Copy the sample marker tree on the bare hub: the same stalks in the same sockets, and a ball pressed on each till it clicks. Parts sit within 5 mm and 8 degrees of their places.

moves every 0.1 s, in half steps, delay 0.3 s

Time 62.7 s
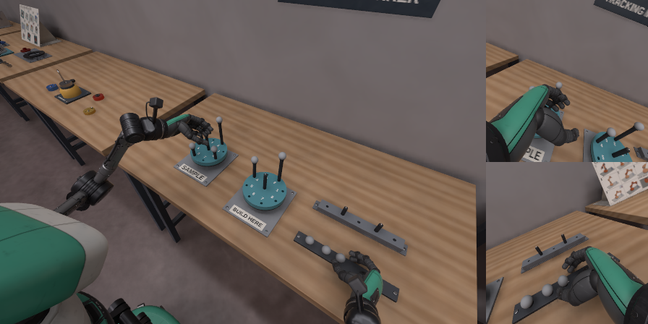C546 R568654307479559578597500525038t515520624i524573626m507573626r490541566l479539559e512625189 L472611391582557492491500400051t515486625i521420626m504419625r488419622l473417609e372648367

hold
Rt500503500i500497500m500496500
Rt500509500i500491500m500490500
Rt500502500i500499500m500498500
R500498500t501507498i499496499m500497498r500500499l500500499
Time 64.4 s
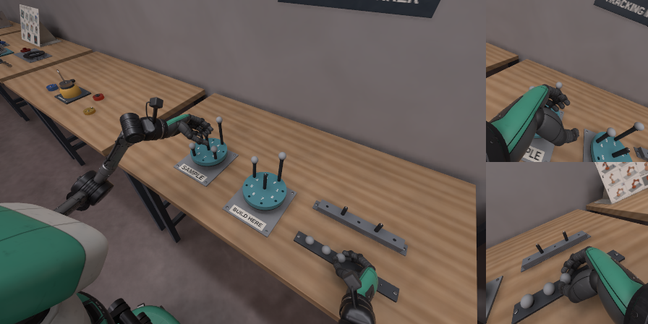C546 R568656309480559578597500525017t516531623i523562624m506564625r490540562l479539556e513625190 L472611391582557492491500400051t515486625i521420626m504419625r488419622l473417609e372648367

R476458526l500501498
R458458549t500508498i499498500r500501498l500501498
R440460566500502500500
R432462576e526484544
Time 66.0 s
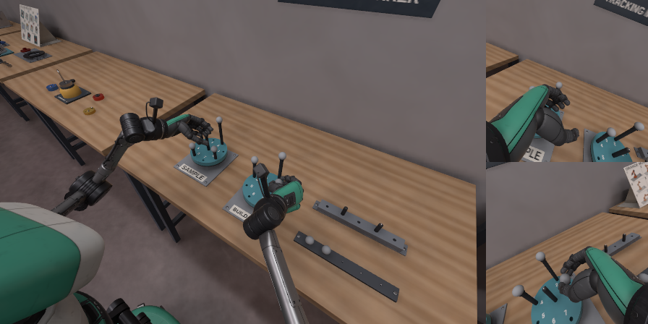C546 R526628355483559579598500521017t515530624i524561625m506564626r490542556l478542551e526612230 L472611391582557493491500400051t515486625i521420626m504419625r488419622l473417609e371647367

hold
hold
hold
R500500498
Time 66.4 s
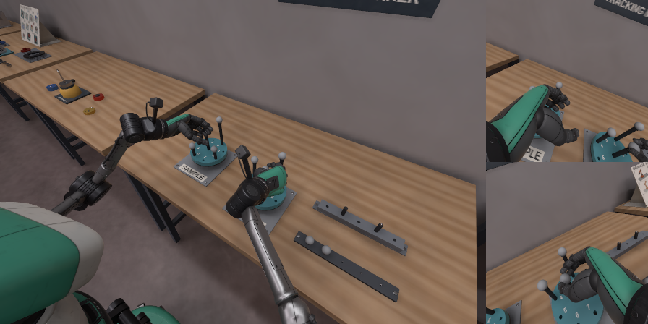C546 R519626365483559579598500521017t515530624i524561625m506564626r490542556l478542551e525609241 L472611391582557492491500400051t515486625i521420626m504419625r488419622l473417609e371647366

R503502496
R503502496
R502502498
R500504500
R500508500
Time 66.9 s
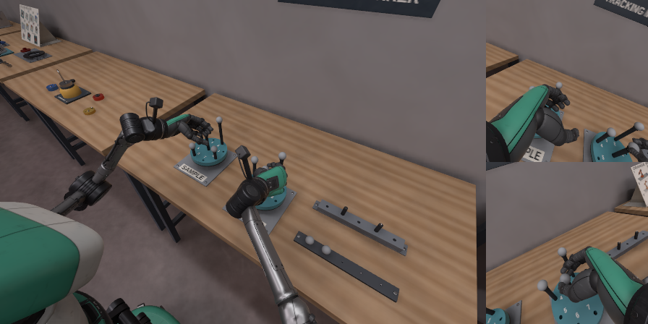C546 R519626364483559579598500521017t515530624i524561625m506564626r490542556l478542551e525609240 L472611391582557492491500400051t515486625i521420626m504419625r488419622l473417609e371647366

R498512500
R500512498
R500510498
R500508500t500509497i499497498m500494497r500501500
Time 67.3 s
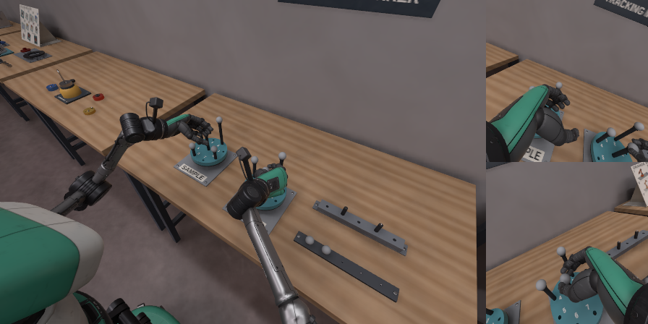C546 R519627364483559579598500521017t515530624i524561625m506564626r490542556l478542551e525610240 L472611391582557492491500400051t515486625i521420626m504419625r488419622l473417609e371647366

Rt500510497i499496498m500493497
Rt500511497
hold
Rt499509498i499497499m499495498
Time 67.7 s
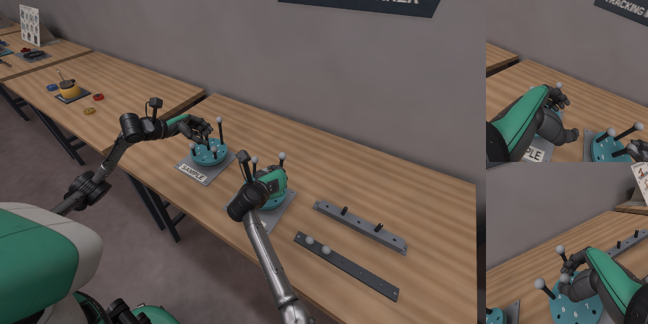C546 R519628364483558579598500521017t516530624i524561625m507564626r490542556l478542551e525611240 L472611391582557492491500400051t515486625i521420626m504419625r488419622l473417609e371647366

R500504500t500503500i500499500m500498500
R500502500t500499500i500501500m500501500
Rt500499500i500501500m500501500
R500500500t500498500i500502500m500502500
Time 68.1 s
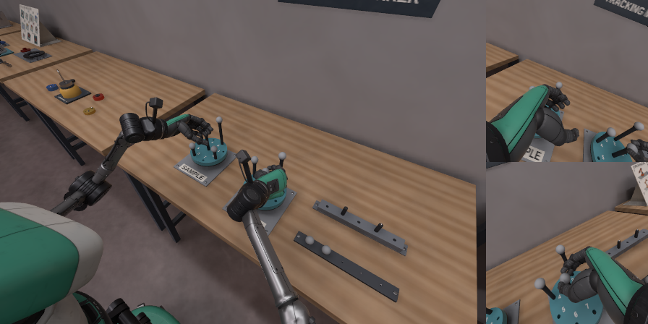C546 R519628364483558579598500521017t516530624i524561625m507564625r490543556l478542551e525611240 L472611391582557492491500400051t515486625i521420626m504419625r488419622l473417609e371647366

Rt500498500i500502500m500502500
R501496496t499494500i500506500m500507500r500499501l500499501
R505490483t499493500i500508500m500507499r500500503
R516488471i500507501r500499504l501498505
R536496462500502500500t499497500i500504501r500497504l501499504
R557506458502506500500t499504500i500498500m499497500r500498507l501499507
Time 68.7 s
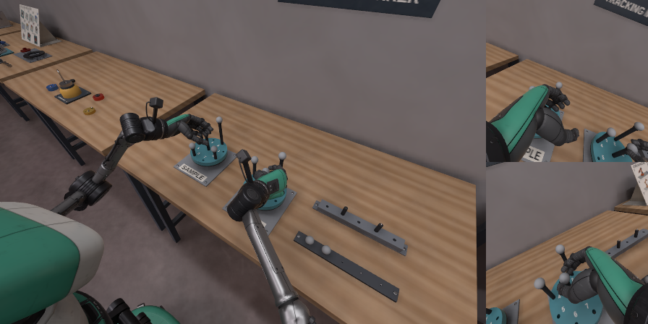C546 R519628364483559579598500521025t517526624i524565625m507568626r490543556l478541551e525610240 L472611391582557492491500400051t515486625i521420626m504419625r488419622l473417609e371647366

R576516454502510500500t499506500i500494500m499496500r500499506
R585520452502514498500m500496500
R587520450502518498500t500503500m500496500
R585522450504520501500t500503500m500499500e496510458
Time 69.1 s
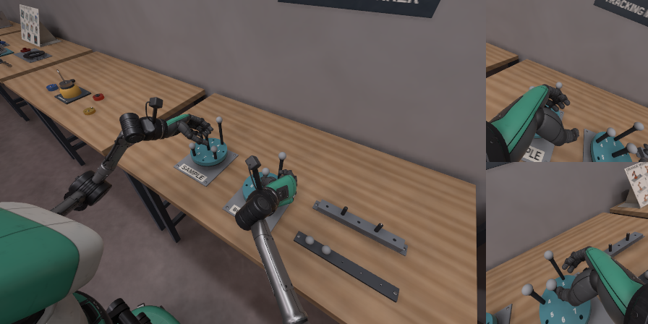C546 R528628356485558580598500518033t515523624i524570625m506571625r490540564l479539558e526613229 L472611391582557492491500400051t515486625i521420626m504419625r488419622l473417609e371647366

R587522450504520501500t500501500m500499500e494506458
R587522450504520501500t500502500i500498500m500499500
R587518450504522499500t500499500i500499500
R585522450504522499500
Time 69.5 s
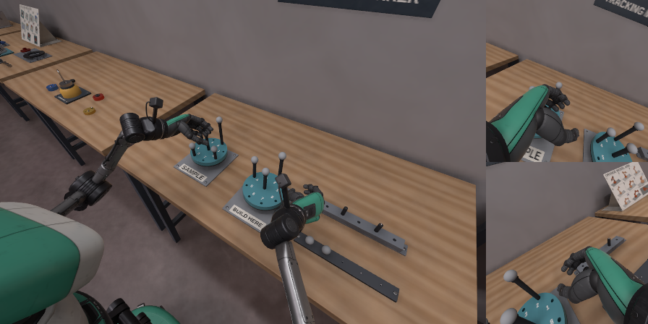C546 R545632346495557582600499507024t515527624i524566626m506567625r490540566l479539560e525616221 L472611391582557492491500400051t515486625i521420626m504419625r488419622l473417609e371647367

R585522452504522499500t500499500i500501500
R585524452502520500500
R587522452502518500500
R587520452504516499500
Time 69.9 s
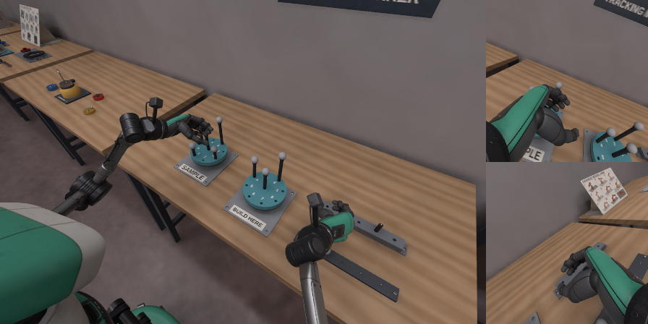C546 R567637335509554584599499490023t515527624i524565626m506566625r490540566l479539560e524619213 L472611391582557492491500400051t515486625i521420626m504419625r488419622l473417609e371647367

R584522456504514499500
R579522463502512500500
R562518478
R540514492
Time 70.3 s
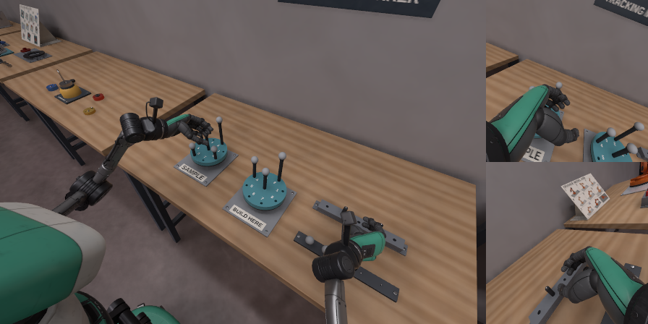C546 R583642326518552583598500479024t515527624i524566626m506566625r490540566l479539560e523621211 L472611391582557492491500400051t515486625i521420626m504419625r488419622l473417609e371647367

R519508498
R506502499
hold
hold
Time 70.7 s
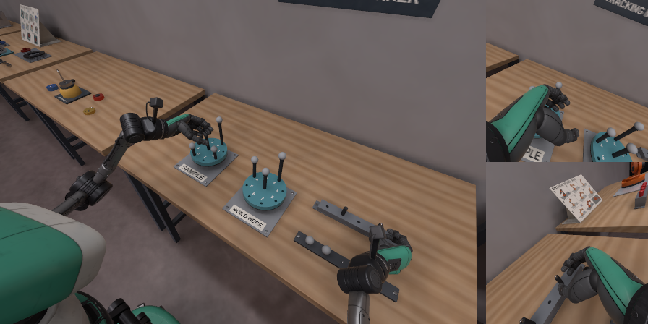C546 R597646321522551583597500474024t515527624i524566626m506566625r490540566l479539560e524622212 L472611391582557492491500400051t515486625i521420626m504419625r488419622l473417609e371647367

R502508513e504494513
R505516525
R508516532
R508514530
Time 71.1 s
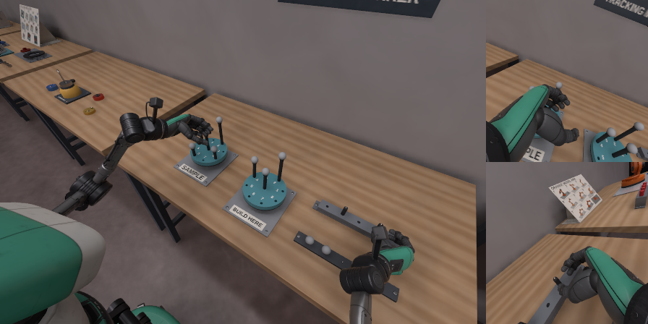C546 R598646321523551583596500474024t515527624i524566626m506566625r490540566l479539560e524622213 L472611391582557492491500400051t515486625i521420626m504419625r488419622l473417609e371647367

R504506519
hold
hold
Rt500503500i500496500m500498500
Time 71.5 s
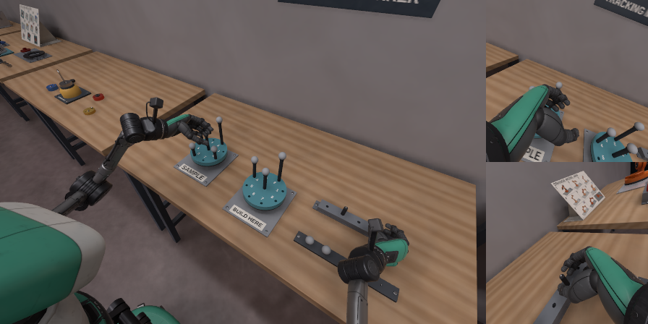C546 R600650328522551583596500474024t515527624i524566626m506566625r490540566l479539560e526621220 L472611391582557492491500400051t515486625i521420626m504419625r488419622l473417609e371647367

Rt500505500i500494500m500496500
R500500500t500505500i500494500m500496500
Rt500504500i500494500m500496500
Rt500504500i500494500m500496500
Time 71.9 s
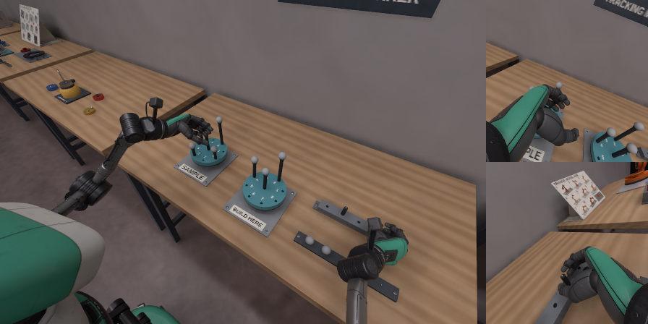C546 R600650327523551583596500474019t515530624i524563626m506564625r490540566l479539560e526621220 L472611391582557492491500400051t515486625i521420626m504419625r488419622l473417609e371647367

Rt500504500i500494499m500496500
Rt499500500m500496500
Ri499499499m500496500
Rt500500499m500495500
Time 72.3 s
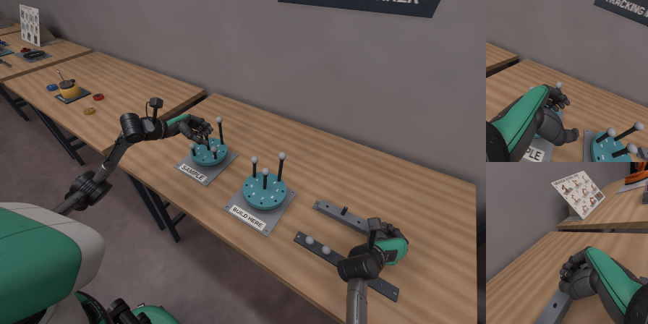C546 R600650327523551583596500474009t515534625i524557626m506559625r490540566l479539560e526621220 L472611391582557492491500400051t515486625i521420626m504419625r488419622l473417609e371647367

Rt501505499i499498500m500500499
R500496500t501510498i499496499m500499499r500500498l500500498
R498482500t501512497i499495498m500498498r500500497
R496466499t501510497i499494498r500500497l501500497
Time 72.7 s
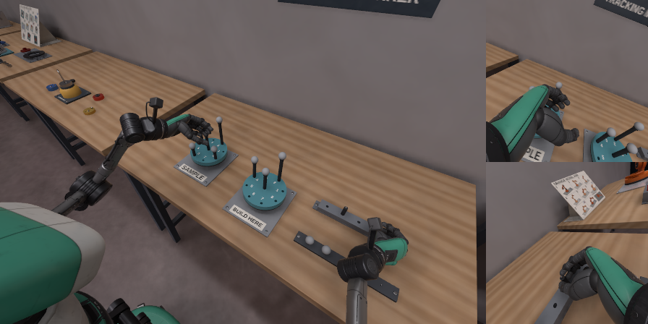C546 R600650327523551583596500474009t515532625i524556625m506557626r490540566l479539560e526621220 L472611391582557492491500400051t515486625i521420626m504419625r488419622l473417609e371647367

R483464505m500496498r500500497
R463472511r500500497l501501497
R435480518t501508498r500500497
R413486526498498500500
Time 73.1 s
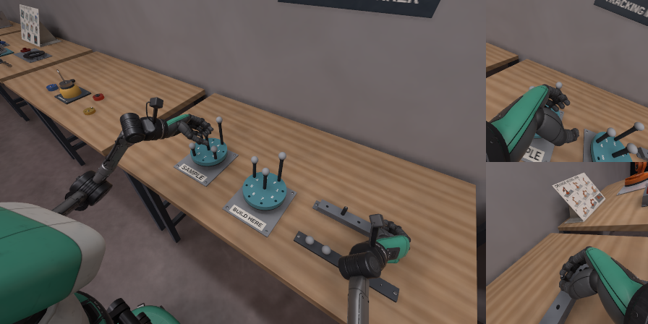C546 R598644328522551583596500474007t515535624i524556626m507558625r490540563l479539557e525620219 L472611391582557492491500400051t515486625i521420626m504419625r488419622l473417609e371647367

R402488530r500501497l500500498
R398490531498496500500e501490506
R398492533e502488511
R398490533498496502500t501509497r500501498l500501498e503488517
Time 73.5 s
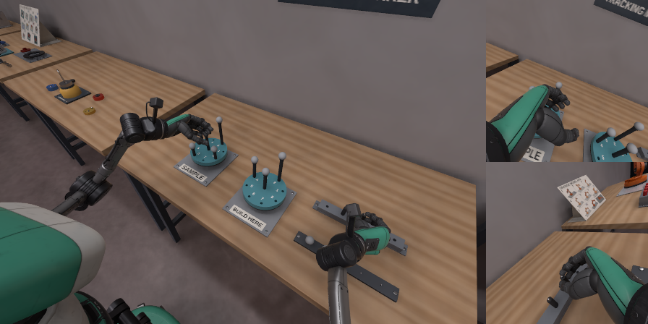C546 R584641332522552583597500474007t515534624i524555626m507557625r490540560l479540555e525620218 L472611391582557492491500400051t515486625i521420626m504419625r488419622l473417609e371647367

R398492533498496502500
R396490532498496502500
R396494530498496502500r499501499l500501499
R398490533498496502500
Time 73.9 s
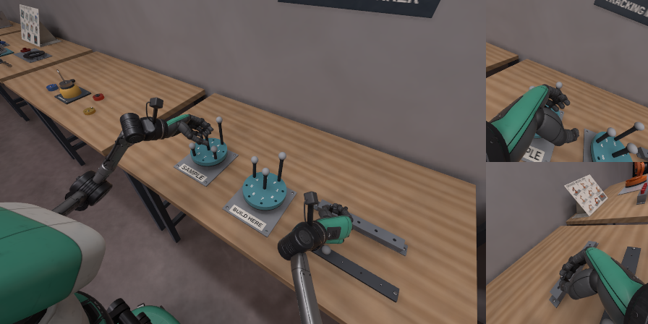C546 R563639338520553582597500476007t514535624i524555626m507557625r490541557l479541552e525618220 L472611391582557492491500400051t515486625i521420626m504419625r488419622l473417609e371647367

R398490533498496500500e502482553
R398492531498496500500
R398492531498496502500
R398492531498496502500
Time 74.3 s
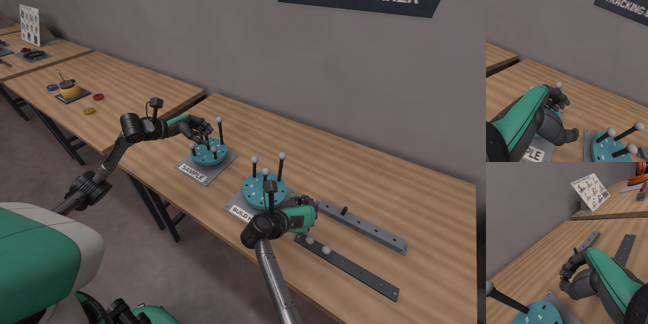C546 R538638346518555582598500479006t514535624i524555626m507557625r490542556l478542551e526615231 L472611391582557492491500400051t515486625i521420626m504419625r488419622l473417609e371647367

R400496529
R409500529500498500500
R430506523500498500500
R456510514e489490536
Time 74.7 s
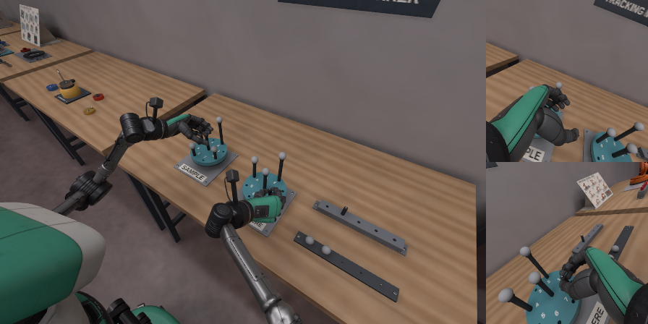C546 R516636352516556581598500481006t514535624i524555626m507557625r490542556l478542551e525613245 L472611391582557492491500400051t515486625i521420626m504419625r488419622l473417609e371647367

R479508504e495494515
hold
hold
hold
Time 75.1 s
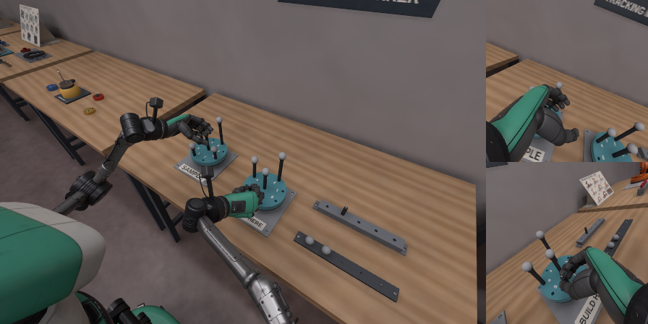C546 R506638356515556582598500482006t514535624i524555626m507557625r490542556l478542551e523612253 L472611391582557492491500400051t515486625i521420626m504419625r488419622l473417609e371647367

R500500500500500502500
R502502502500500508500
R503502505502500513500
R502506502
R500508500501500504500
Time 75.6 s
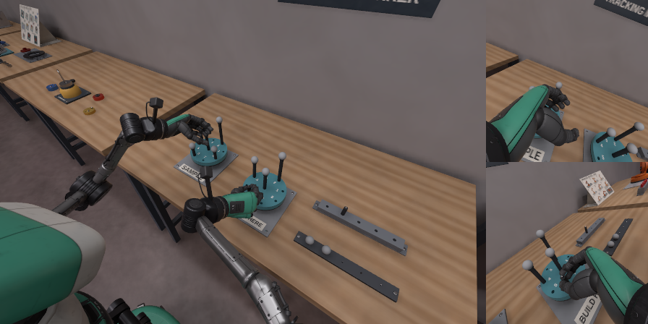C546 R506638355514556582598501482006t514535624i524555626m507557625r490542556l478542551e523612254 L472611391582557492491500400051t515486625i521420626m504419625r488419622l473417609e371647367

R498510500
R500510500
R500510500t502508498r500501500
R500510498
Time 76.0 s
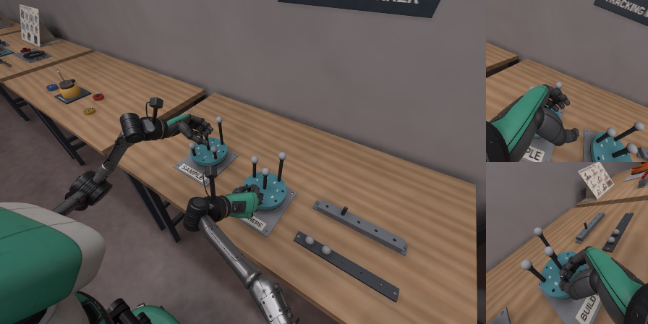C546 R506640356511556582598507482006t514535624i524555626m507557625r490542556l478542551e523613253 L472611391582557492491500400051t515486625i521420626m504419625r488419622l473417609e371647367

R500510498
R500510500
hold
hold
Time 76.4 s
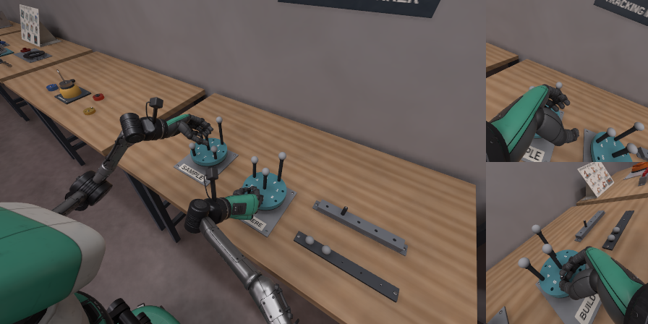C546 R506642356511556582598507482007t515534624i524555626m507557625r490543556l478542551e523614253 L472611391582557492491500400051t515486625i521420626m504419625r488419622l473417609e371647367

hold
Rt501504499i499497499m500498500
R500502500t501500500i500499500m500499500
R498502498t500499500i500501500m500501500
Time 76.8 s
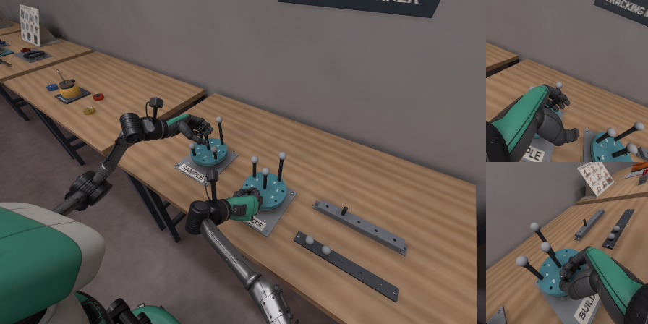C546 R506643356511556582598507482007t515534624i524555626m507557624r490543556l478542551e523614253 L472611391582557492491500400051t515486625i521420626m504419625r488419622l473417609e371647367

R499500494t500499500i500502500m500502500
R502498482t500498500i500503500m500503500
R511496465t500497500i500503500m500503500
R534498450500494498500t500492500i500510500m500509500r500498503l501498502
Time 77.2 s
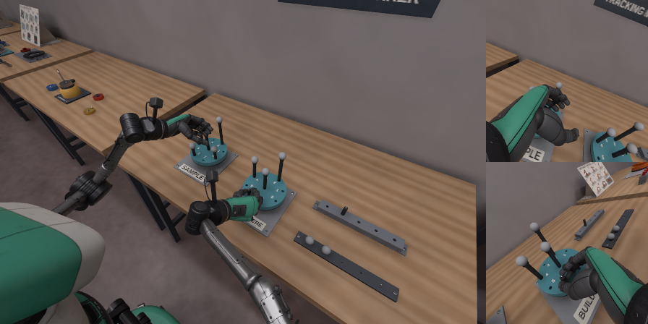C546 R506643355511556582598507482010t515533625i524557626m507558625r490543556l478542551e523614253 L472611391582557492491500400051t515486625i521420626m504419625r488419622l473417609e371647367

R559502438498488498500t500488500i500515500m500514501r500497504l500499503
R577504432498484498500t500491500r500498506l501498506
R583504431498480498500r500500504l500499504
R585506429499478496500r500500503
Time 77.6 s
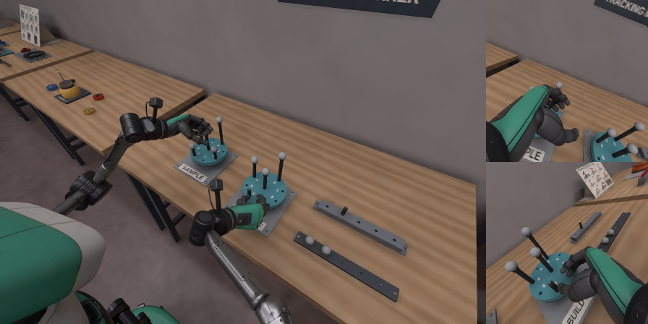C546 R513643346509556582599506486027t515525625i524567626m507567625r490541559l478540553e526616239 L472611391582557492491500400051t515486625i521420626m504419625r488419622l473417609e371647367

R585506429499476496500r500500502l500500502
R585504429497474495500r500500502
R587504430497474495500r500500502
R585506429498476498500r500500502l501500501
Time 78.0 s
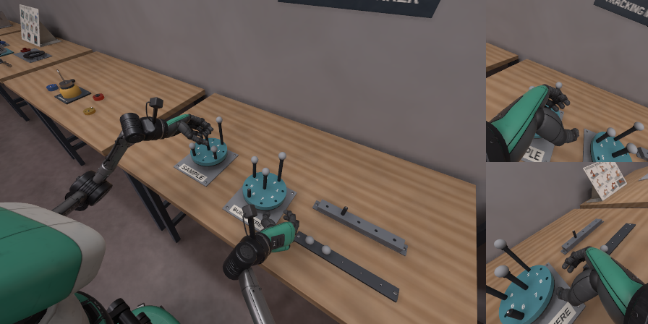C546 R530645331497557582600503502039t515520625i524574626m507574626r490540563l478539557e523621209 L472611391582557492491500400051t515486625i521420626m504419625r488419622l473417609e371647367

R585506429498478498500
R585504433501482496500l501500501e468510455
R579506440501488496500e480510469
R560512457498494498500e491506486
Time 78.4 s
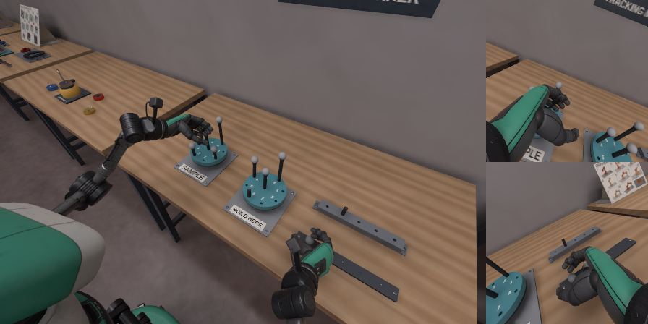C546 R548646316483559579598501519039t515520625i524574626m507574626r490540566l479539559e513623191 L472611391582557492491500400051t515486625i521420626m504419625r488419622l473417609e371647367

R538512475e497500495
R516510489e500500500
R505504497500500500500e500502500
R500500500
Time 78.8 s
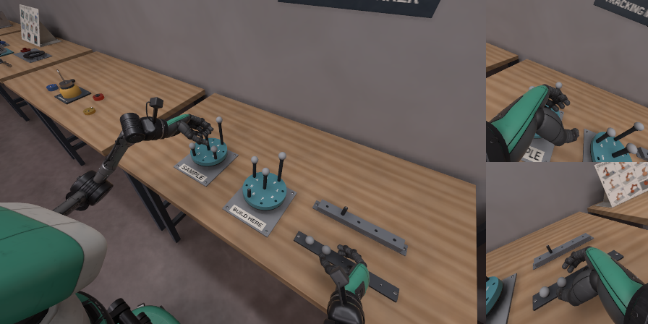C546 R561648307480559578597500525039t515520625i524574626m507574626r490540566l479539559e510625187 L472611391582557492491500400051t515486625i521420626m504419625r488419622l473417609e371647367

hold
R498500502
R496506509
R495512517
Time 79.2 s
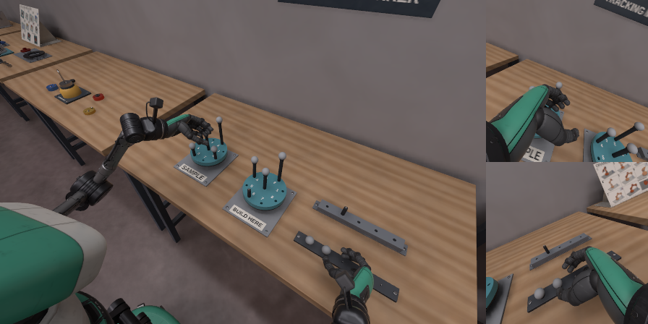C546 R561649307480559578597500525039t515520625i524574626m507574626r490540566l479539559e510625186 L472611391582557492491500400051t515486625i521420626m504419625r488419622l473417609e371647367

R493520527
R491526533
R493526527
R495518517
